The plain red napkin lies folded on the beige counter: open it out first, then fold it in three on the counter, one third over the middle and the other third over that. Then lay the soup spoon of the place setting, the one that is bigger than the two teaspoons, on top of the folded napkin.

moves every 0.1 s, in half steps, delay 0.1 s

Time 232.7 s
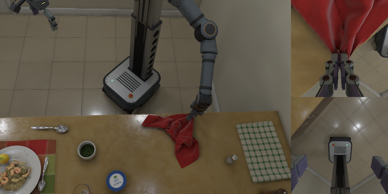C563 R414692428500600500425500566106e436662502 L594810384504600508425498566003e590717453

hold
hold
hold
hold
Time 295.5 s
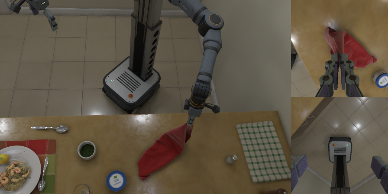C563 R414692428500600500425500566106e436662502 L572755350503597477475478406003e588696443

L485420464484540481500
L485420464486540478500
L485422464485540476500
L485422464485540476500
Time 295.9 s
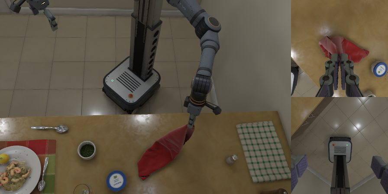C563 R414692428500600500425500566106e436662502 L570743344505595468453474415002e585701441

L487424464483542475500
L489426465483542477500
L494428467483542477500
L496428468485540476500
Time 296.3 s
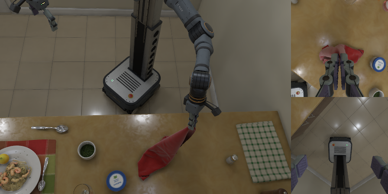C563 R414692428500600500425500566106e436662502 L568732337508591460433475430003e579705438

L498430468485540476500
L500430469485540476500
L503432471483540477500
L506432477485540474500
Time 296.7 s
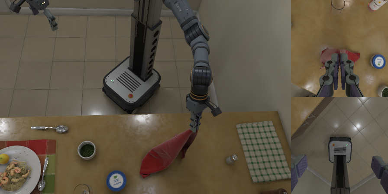C563 R414692428500600500425500566106e436662502 L567722332509587451417479448002e573705434

L508434480486538472500
L511434482488536468500
L512434479489534465500
L514434479489532463500
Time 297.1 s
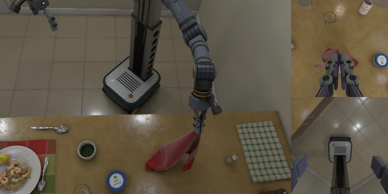C563 R414692428500600500425500566106e436662502 L568712328510582444406488467003e571703432

L514434479489532463500
L516436479489532463500
L519436480489532463500
L521440480491530463500
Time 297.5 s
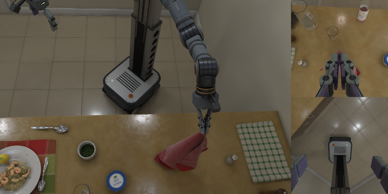C563 R414692428500600500425500566106e436662502 L571703323514577437401505484002e566701430

L522440479489530463500
L522444477491530463500
L522448477488532461500
L524454477490532461500
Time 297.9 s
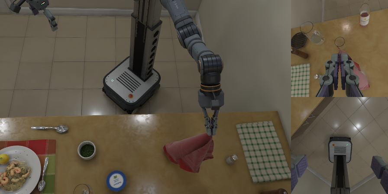C563 R414692428500600500425500566106e436662502 L574694319517570431403523499002e563697428

L526460479488530461500
L530464478490528461500
L533468479490524459500
L537470479490520457500
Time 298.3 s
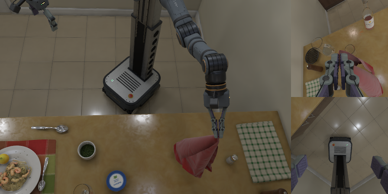C563 R414692428500600500425500566106e436662502 L578688315519563425410542513002e562695428

L537472479489518455500
L541474480489518453500
L543476479489516453500
L549478480491516453500
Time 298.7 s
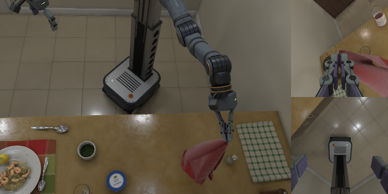C563 R414692428500600500425500566106e436662502 L583684311524555420424561520003e562694427

L552482482491516455500
L550484484492516459500
L544488487491514463500
L537490491492512471500
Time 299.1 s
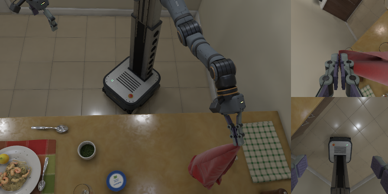C563 R414692428500600500425500566106e436662502 L591682307528545415442578523003e563693428

L527494495493508477500
hold
L509496504
hold
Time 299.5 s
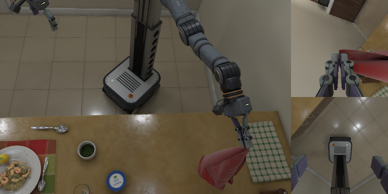C563 R414692428500600500425500566106e436662502 L596681305529539413455586523003e564692428

hold
hold
hold
hold
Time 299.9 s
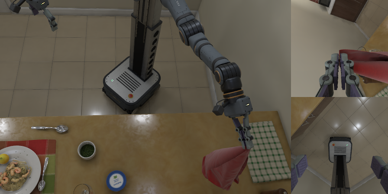C563 R414692428500600500425500566106e436662502 L596681305530538412456587523003e565693428

hold
L498500509
hold
hold
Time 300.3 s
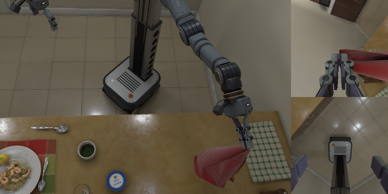C563 R414692428500600500425500566106e436662502 L596681305530538412456587523003e565693428

hold
hold
hold
hold
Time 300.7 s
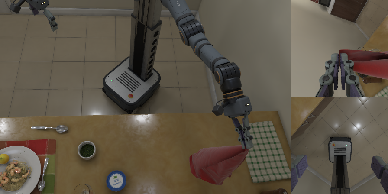C563 R414692428500600500425500566106e436662502 L596681305530538412456587523002e565693428

hold
hold
hold
hold
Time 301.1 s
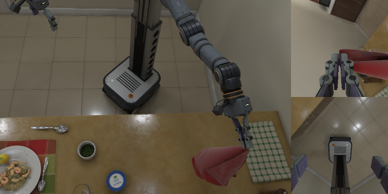C563 R414692428500600500425500566106e436662502 L596681305530538412456587523003e565693428

hold
hold
hold
hold
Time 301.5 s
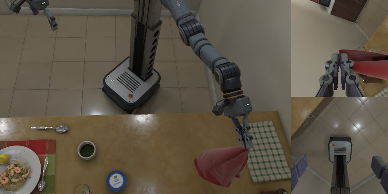C563 R414692428500600500425500566106e436662502 L596681305530538412456587523002e565693428

hold
hold
hold
hold
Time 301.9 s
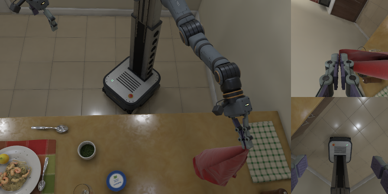C563 R414692428500600500425500566106e436662502 L596681305530538412456587523003e565693428

hold
hold
hold
hold
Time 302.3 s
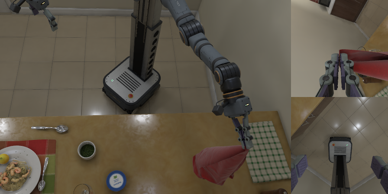C563 R414692428500600500425500566106e436662502 L596681305530538412456587523002e565693428

hold
hold
hold
hold
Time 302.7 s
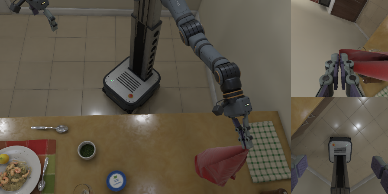C563 R414692428500600500425500566106e436662502 L596681305530538412456587523003e565693428

hold
hold
hold
hold
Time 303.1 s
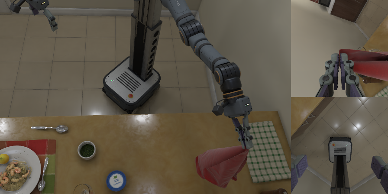C563 R414692428500600500425500566106e436662502 L596681305530538412456587523003e565693428

hold
hold
hold
hold
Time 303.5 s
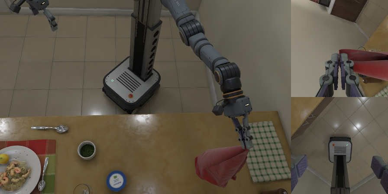C563 R414692428500600500425500566106e436662502 L596681305530538412456587523003e565693428

hold
hold
hold
hold
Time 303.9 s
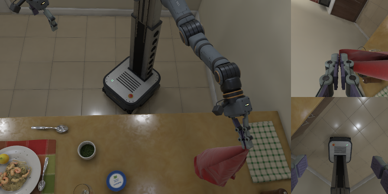C563 R414692428500600500425500566106e436662502 L596681305530538412456587523003e565693428

hold
hold
hold
hold
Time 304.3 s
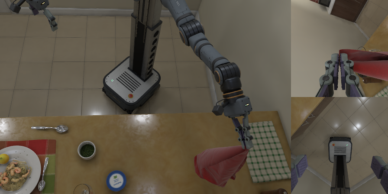C563 R414692428500600500425500566106e436662502 L596681305530538412456587523002e565693428

hold
hold
hold
hold
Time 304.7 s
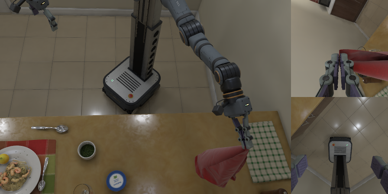C563 R414692428500600500425500566106e436662502 L596681305530538412456587523002e565693428

hold
hold
hold
hold
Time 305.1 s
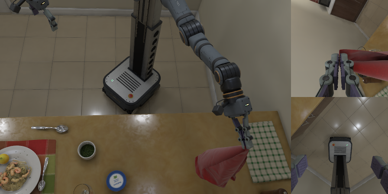C563 R414692428500600500425500566106e436662502 L596681305530538412456587523002e565693428

hold
hold
hold
hold
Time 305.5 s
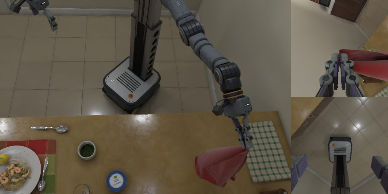C563 R414692428500600500425500566106e436662502 L596681305530538412456587523002e565693428

hold
hold
hold
hold
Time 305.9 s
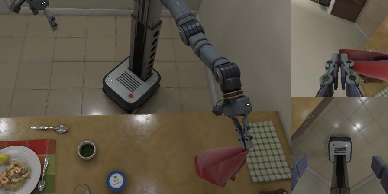C563 R414692428500600500425500566106e436662502 L596681305530538412456587523002e565693428

hold
hold
hold
hold
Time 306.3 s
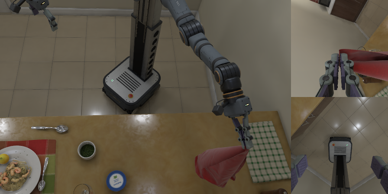C563 R414692428500600500425500566106e436662502 L596681305530538412456587523002e565693428

hold
hold
hold
hold
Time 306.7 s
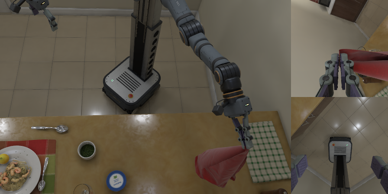C563 R414692428500600500425500566106e436662502 L596681305530538412456587523003e565693428

hold
hold
hold
hold
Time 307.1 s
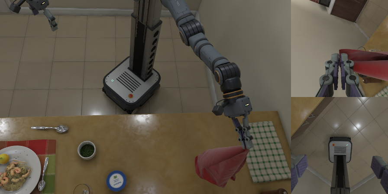C563 R414692428500600500425500566106e436662502 L596681305530538412456587523003e565693428

hold
hold
hold
hold
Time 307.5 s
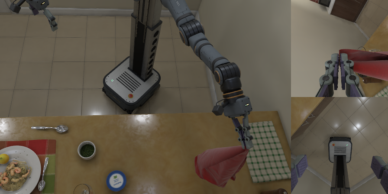C563 R414692428500600500425500566106e436662502 L596681305530538412456587523003e565693428

hold
hold
hold
hold
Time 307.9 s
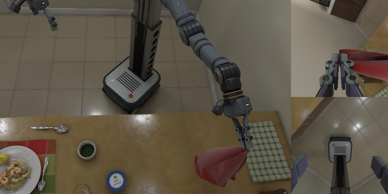C563 R414692428500600500425500566106e436662502 L596681305530538412456587523002e565693428

hold
hold
hold
hold
